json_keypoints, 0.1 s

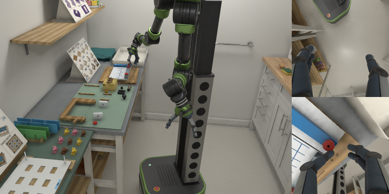R 212 -731 79, 0 0 -100, -85 -53 0, 33, tips 0 -24 145, 12 26 147, -12 26 146. L 137 486 168, 0 -6 -100, -78 62 -4, 126, tips 0 75 145, 12 -74 147, -12 -74 147. Base. Camera 546 1591 949, -17 -87 -46, -98 18 3
{"right": {"points": [212.8, -730.4, 198.9, 235.0, -716.7, 78.8, 189.9, -744.7, 79.0], "thumb": [0.0, -24.0, 145.0], "index": [11.5, 26.2, 146.9], "middle": [-11.5, 26.2, 146.1]}, "left": {"points": [136.9, 493.1, 288.2, 79.5, 531.4, 165.8, 193.8, 440.6, 170.9], "thumb": [0.0, 75.2, 145.4], "index": [11.5, -74.1, 146.5], "middle": [-11.5, -74.1, 146.5]}, "base": [0.0, 0.0, 0.000]}

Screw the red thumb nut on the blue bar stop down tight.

{"right": {"points": [230.4, -733.6, 199.0, 254.3, -718.8, 78.9, 206.0, -748.8, 79.1], "thumb": [0.0, -28.2, 146.0], "index": [11.5, 26.1, 146.9], "middle": [-11.5, 26.3, 146.0]}, "left": {"points": [136.8, 492.9, 288.2, 79.4, 531.2, 165.8, 193.8, 440.4, 171.0]}, "base": [-0.1, -0.1, 0.000]}
